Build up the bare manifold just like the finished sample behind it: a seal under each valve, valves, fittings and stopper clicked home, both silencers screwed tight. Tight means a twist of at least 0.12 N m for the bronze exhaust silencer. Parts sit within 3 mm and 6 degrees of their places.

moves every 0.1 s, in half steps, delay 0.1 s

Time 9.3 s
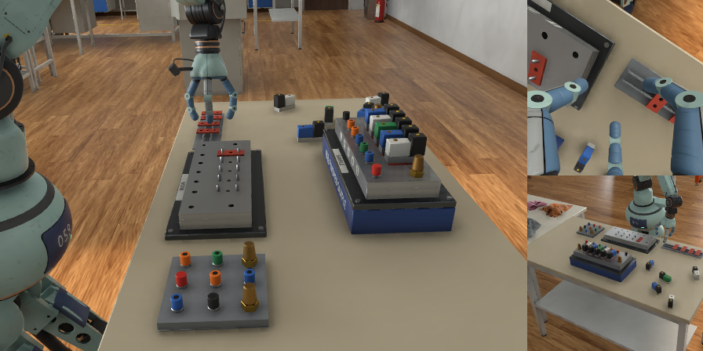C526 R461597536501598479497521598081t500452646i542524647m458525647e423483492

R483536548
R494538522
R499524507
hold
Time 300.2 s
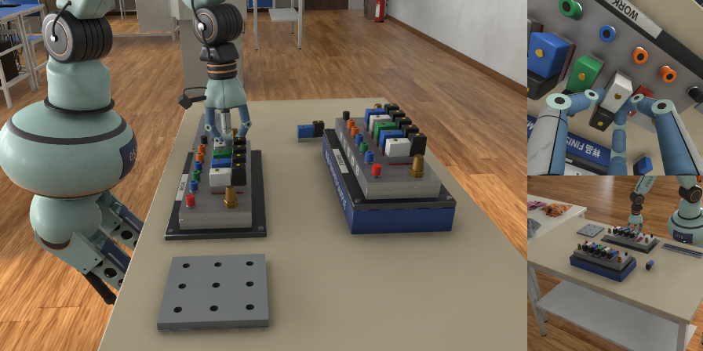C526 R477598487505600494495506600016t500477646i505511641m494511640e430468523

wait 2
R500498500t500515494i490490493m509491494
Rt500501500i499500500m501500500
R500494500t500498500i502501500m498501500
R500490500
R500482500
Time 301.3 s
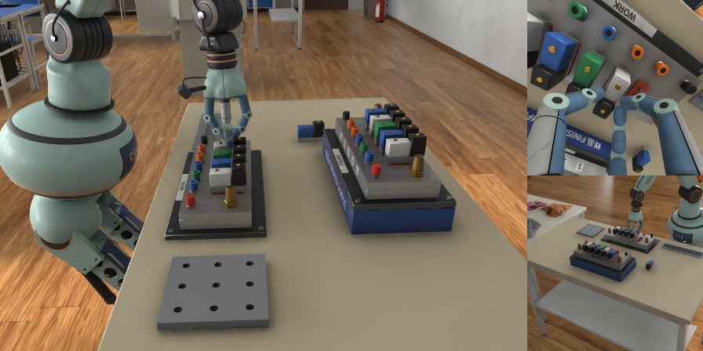C526 R477592487505600494495506600020t500475646i507513641m492512641e426466526

R548470558i511501504m490500504
R559482571501498502500t500500501i511500505m489501505
R566490577t500499501i508500503m492501503
R566498577501500502500i505500502m495501502
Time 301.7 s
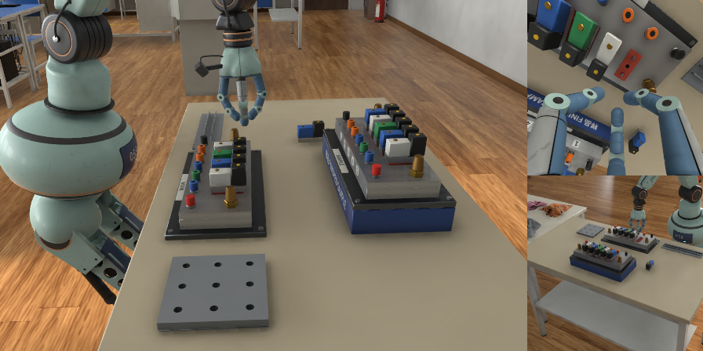C526 R486584499504600494494506600028t500476646i516513645m484512644e425464531

R565500579501500502500i503500501m497500501
R565500579m498500501
R567500579500498500500
R567502579i501500500m499500500
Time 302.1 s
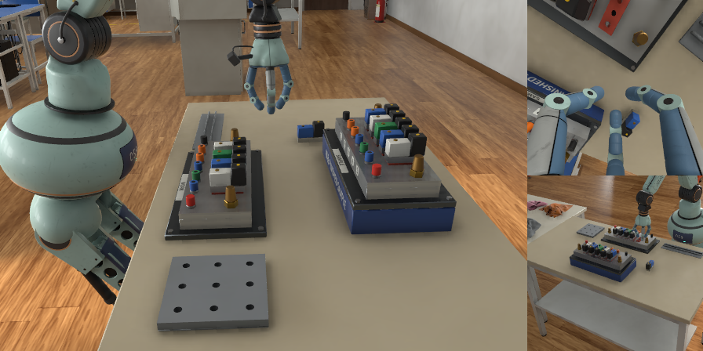C526 R501584516502600494494506600034t500475647i521513647m479513646e433468535

R565504579501500502500
R564508577
R563518576
R554536562502498499500
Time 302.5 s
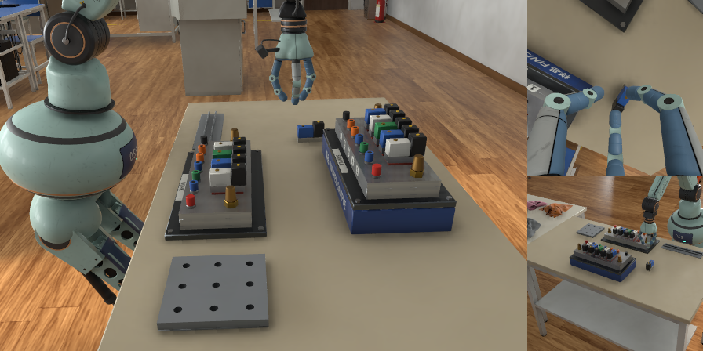C526 R515585534501600493493507600034t500475647i522513647m478513646e442474540

R542550550
R525554529
R508548510500500500500
R500528500
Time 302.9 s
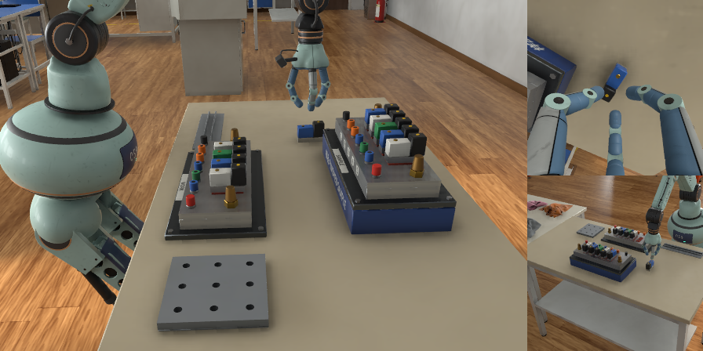C526 R524594545500600494492506600035t500475647i522513647m478513646e452483545

hold
R500500500
hold
hold
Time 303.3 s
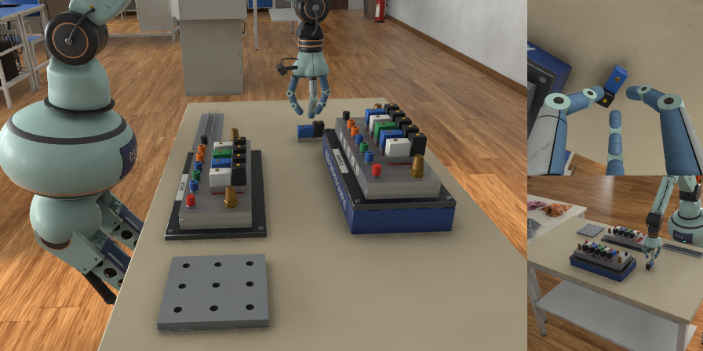C526 R524598545500600494493506600035t500475647i522513647m478513646e454485545

hold
R499514498t500491500i508504500m492504500
R497528499
R498538501t500493500
R498544501
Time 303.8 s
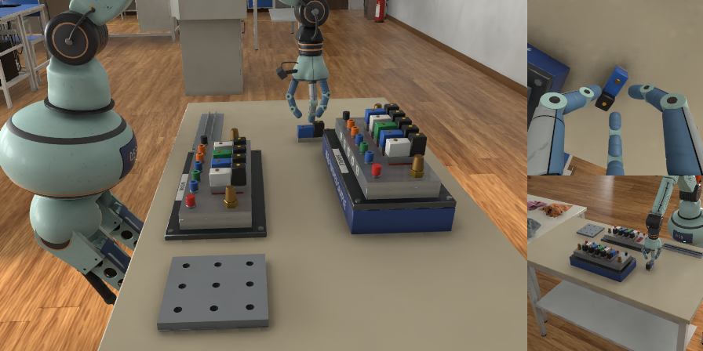C526 R524601545500600494493506600046t500468647i527515647m473515646e455486545

R500540500i501501500
R500528500
R500514500
hold
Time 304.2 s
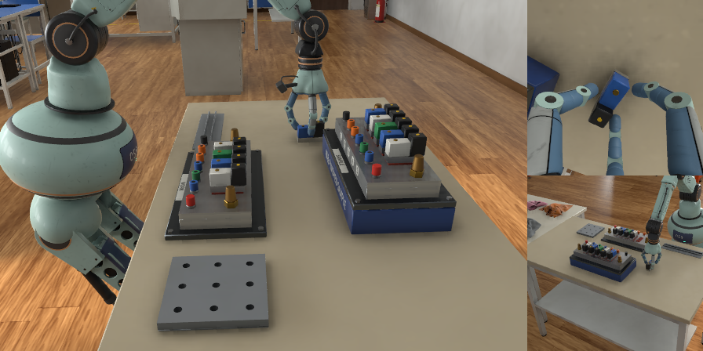C526 R524609545500600494493506600052t500466647i529517647m470517646e459490545

hold
Rt500506500i495497500m505497500
Rt500512500i489494500m510494500
Rt500512500m510494500
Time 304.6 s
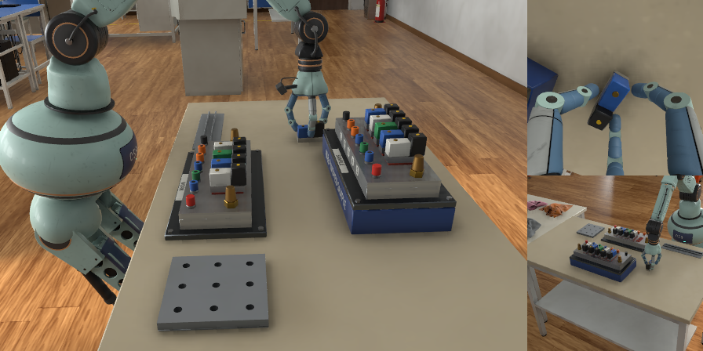C526 R524610545500600494493506600047t500469647i527516647m472516646e459490545

Rt500506500i490495500m510495500
Rt500498500i495497500m500501500
Rt500508497i493495497m506496497
Rt500520492i481487488m519488489
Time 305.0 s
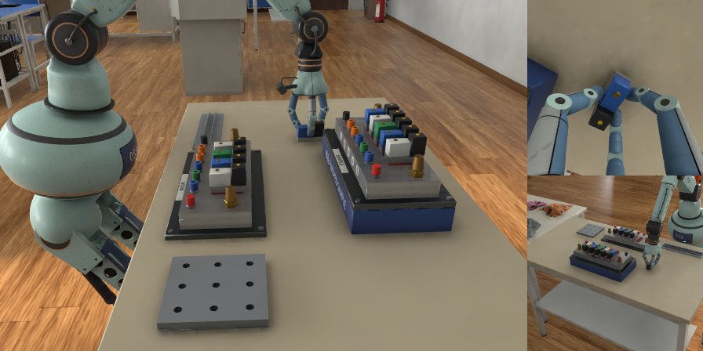C526 R524610545500600494493506600032t500474647i518512647m480513647e459490545

Rt500530484i471482477m530481478
Rt500531482i471480476m529480477
Rt500532481i479480481m521481482
Rt500531483i481481483
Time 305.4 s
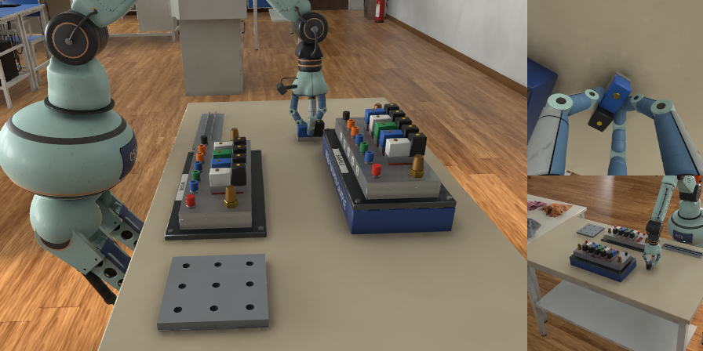C526 R524610545500600494493506600016t500477646i505511641m494511641e459490545

Rt500530483
R500496500t500530484i482481483m519481483
R500480500
R500460500t500528485i484482485m518482485
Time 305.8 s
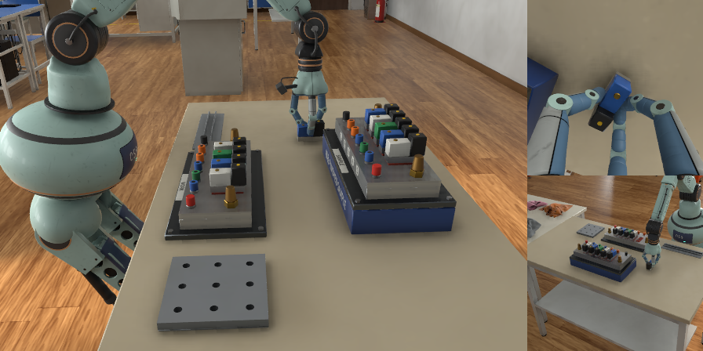C526 R524609545500600494493506600016t500478646i505511641m493511641e459490545

R497434497m517483485
R489418489500502500500t500527486i485482486m516483486
R472412475i485483486
R457418457499502498500t500526487m515484487
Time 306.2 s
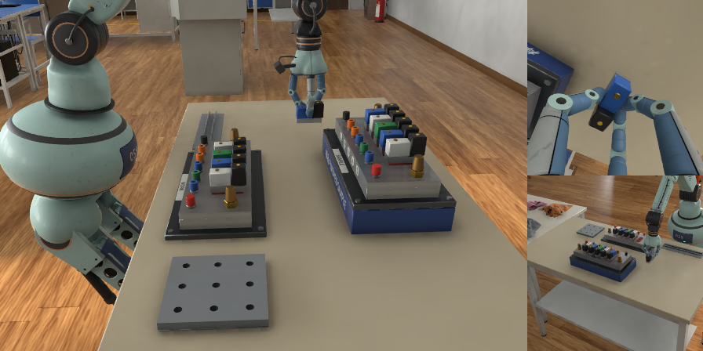C526 R522594543501600494493506600016t500477647i505511641m494511642e452483544

R439444441
R428468430500502500500i486483487
R422484426i486484488m514484488
R419494423500502500500i487484488
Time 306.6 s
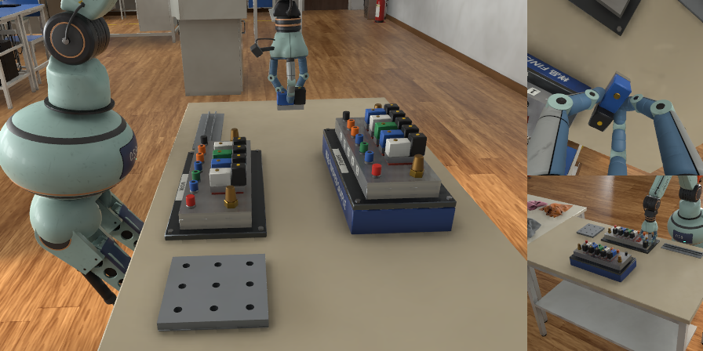C526 R509583530502600494495506600016t500477647i505511641m494511642e438471540

R419498423t500525487
R419500423499502498500
R421504424
R421508424
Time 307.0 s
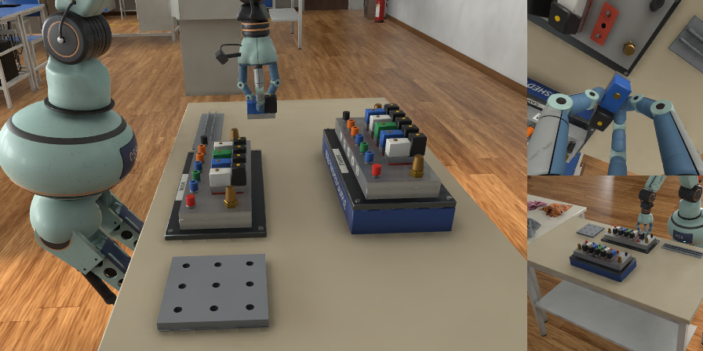C526 R491583513504600494496506600016t500477647i505511641m494511642e427465536

R429522432
R443536445498502501500
R465542467
R486540486
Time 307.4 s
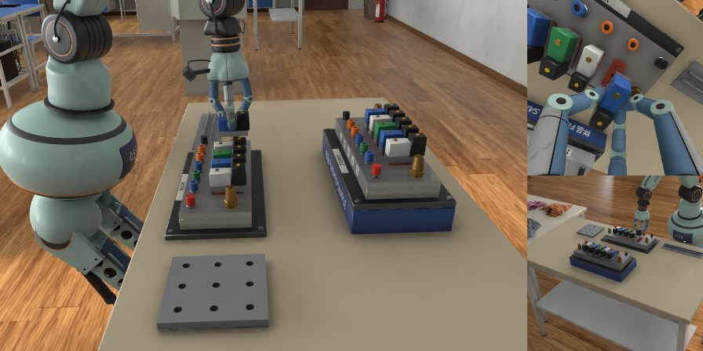C526 R477589499504600494497506600016t500477647i505511641m494511642e422463532

R499524498
R500508500500500500500
hold
hold
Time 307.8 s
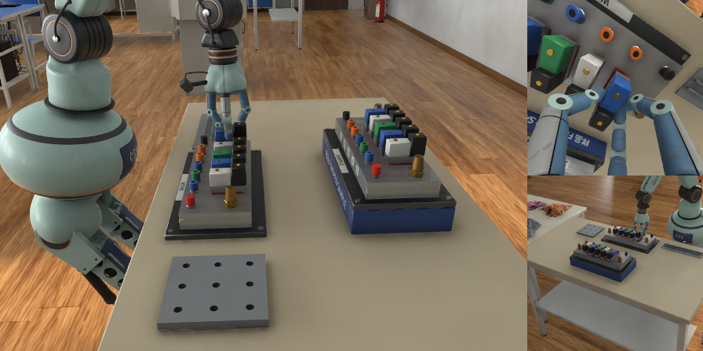C526 R476593498504600494497506600016t500477647i505511641m494511642e425465530

R500502500498498501500
R502506499499498503500
R500508500499498503500
R500510500
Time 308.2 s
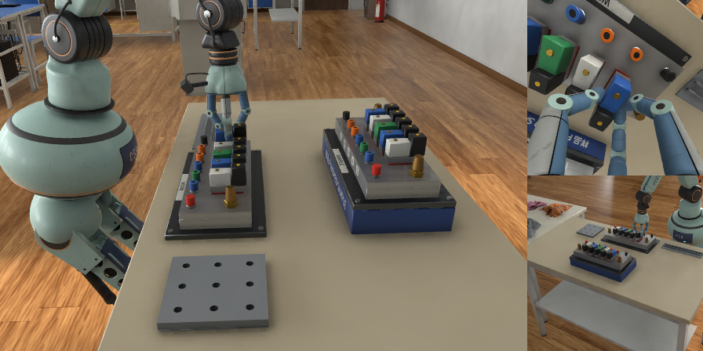C526 R476594498503600494496507600016t500477647i505511641m494511642e426465529

R500510500
R500508500
hold
hold
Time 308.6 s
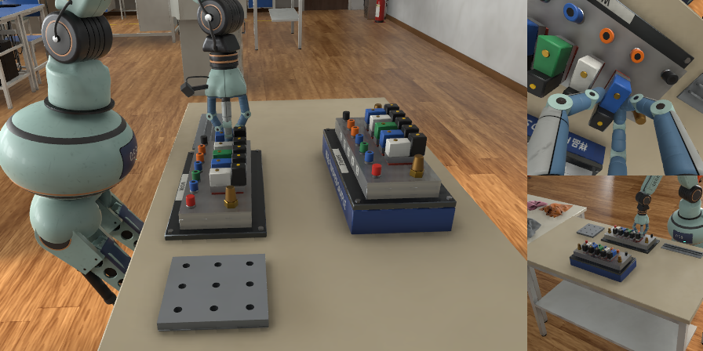C526 R476596498502600493496507600016t500477647i505511641m494511642e427466529

hold
R500504500
R500506500
R500508500
R500510500
R500514500
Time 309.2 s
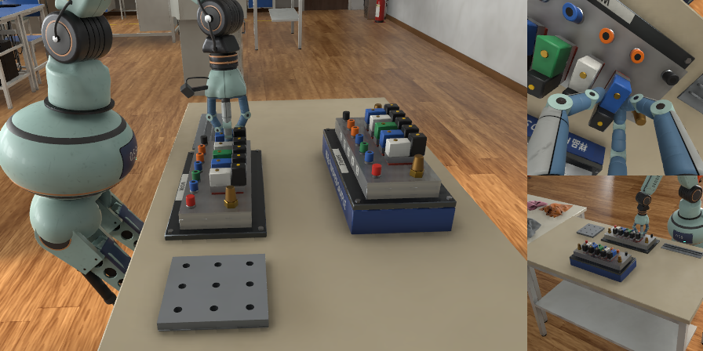C526 R476597498503600493496507600016t500477647i505511641m494511642e428466529

R502518499t500526487i486484488
R502520499m515484488
R502520499i486483487m515484487
hold
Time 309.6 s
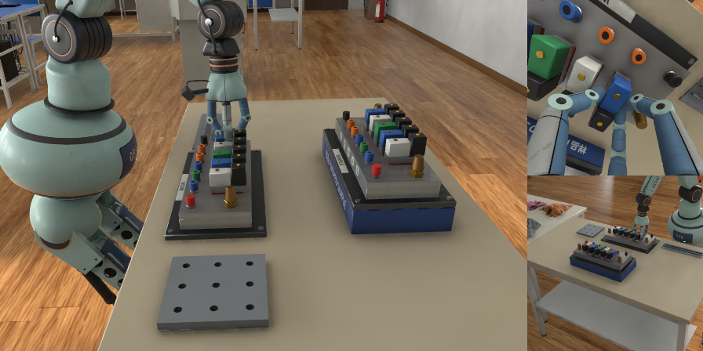C526 R476598498503600493496507600016t500477646i505511641m494511641e429466528

R500516500
Rt500527486i485483487
Rm516483487
R500514500
R500506500
R500498500
R500496500
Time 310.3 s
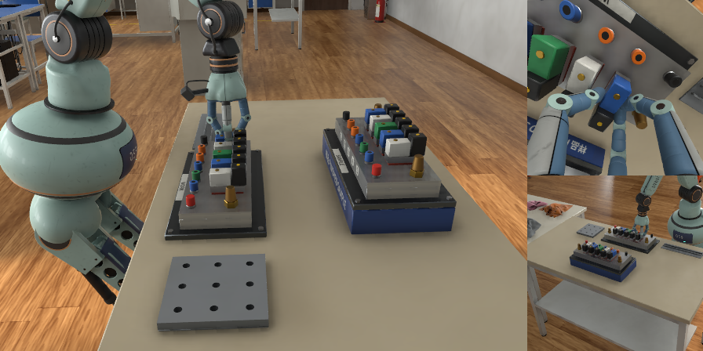C526 R476598498503600493496507600016t500477646i505511641m494511642e429466528

Rm515483487
Rt500526487i486483487m514484487
Rt500525487i487484488m514484488
Rt500519492i489490492m511490492
R500500500t500507498i496496498m504496498
Rt500499500i501500500m499500500
R500496500t500497500i503501500m497501500
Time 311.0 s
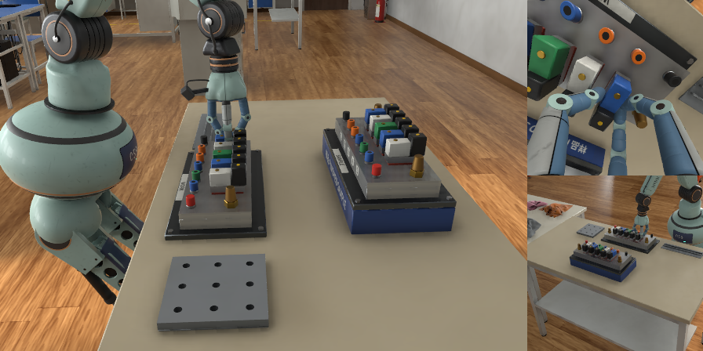C526 R476598498502600493496507600017t500477647i505512642m493512642e428466528

R500490500t500497499i503501500m497501500
R500482500i502501500m498501500
R500474500
R500458500t500501500
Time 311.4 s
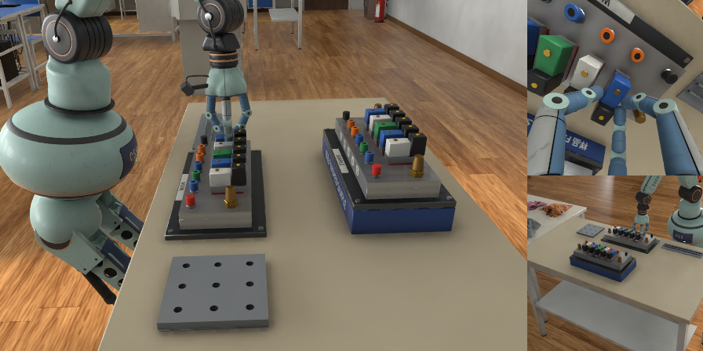C526 R476595498502600493496507600023t500473646i508513642m490513643e427465529

R500444496500502500500
R498436486502512499500i507500502m494500502
R495436472504522500500i510500503m491500503
R494450459504530500500i511500503m491500503
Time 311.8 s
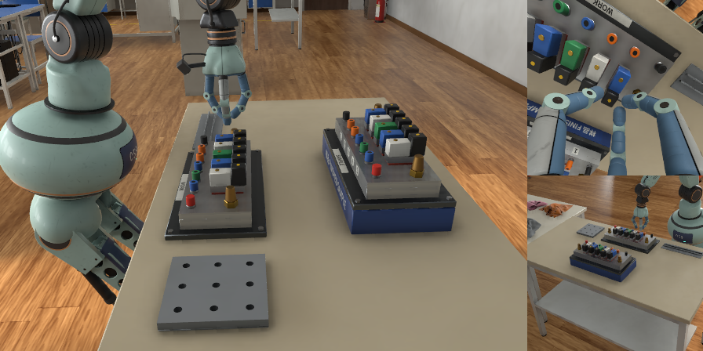C526 R476582496503600494502506600025t500474646i511513643m488513644e420462532

R496468452504534500500i508500502m493500502
R496480448505534502500
R492486445505534502500i503500501m497500501
R492494443504536500500
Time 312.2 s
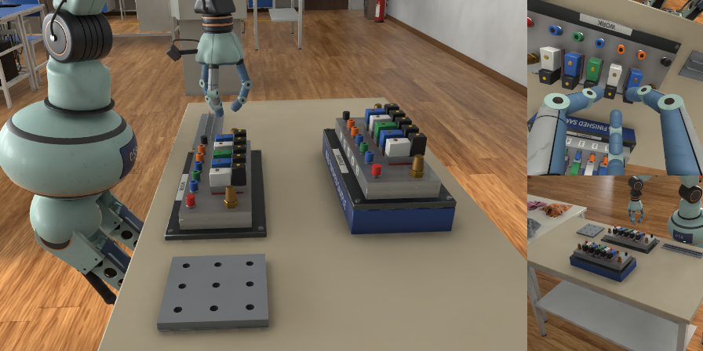C526 R475575485501600498526502596033t500474646i521513646m480513646e418461530

R492498445503532501500
R494500448501524502500
R496500458501514502500
R496500476
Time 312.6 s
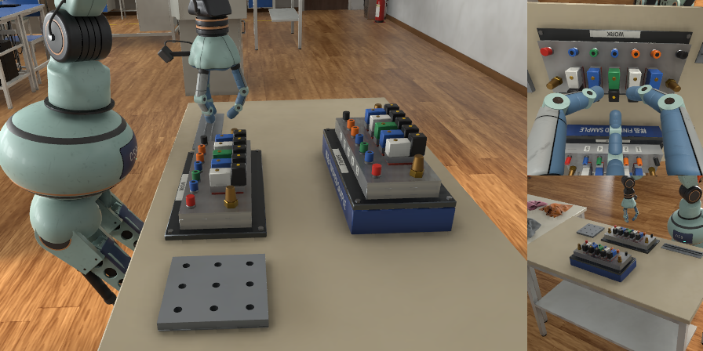C526 R473575474500600500546500589035t500474646i522513646m479513647e420463524

hold
hold
hold
hold
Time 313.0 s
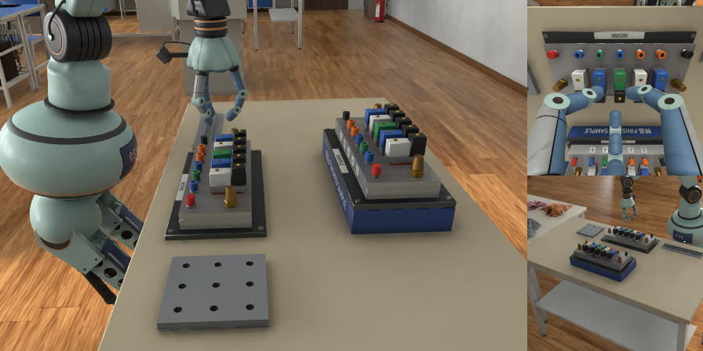C526 R472575472500600500547500588035t500474646i522513646m479513647e421464523

hold
hold
hold
hold
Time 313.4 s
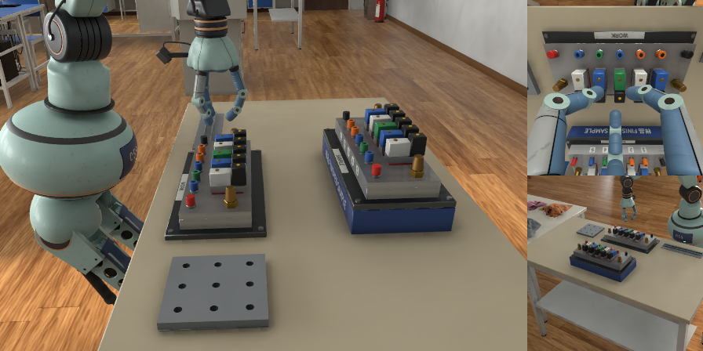C526 R473575472500600500547500588035t500474646i522513646m479513647e421464523

hold
hold
hold
hold
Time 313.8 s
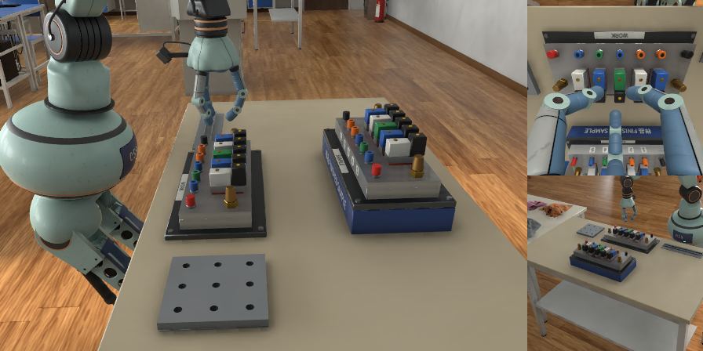C526 R473575472500600500547500588035t500474646i522513646m479513647e421464523

done
